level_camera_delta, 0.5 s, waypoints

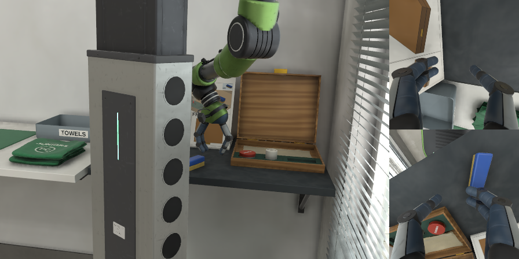R 70 360 1280, 0 100 0, -87 0 50, 45, tips 0 -32 145, 12 30 146, -12 31 146. L -178 342 1511, 3 98 20, -22 20 -95, 59, tips 0 39 145, 12 -38 147, -12 -38 147. Base. Camera 429, 1 23 97, 100 -3 0

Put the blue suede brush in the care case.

R440499508500515499501t500500500i500499500m500499500 L500501500500500500501t500500500i500500500m500500500 B500500500
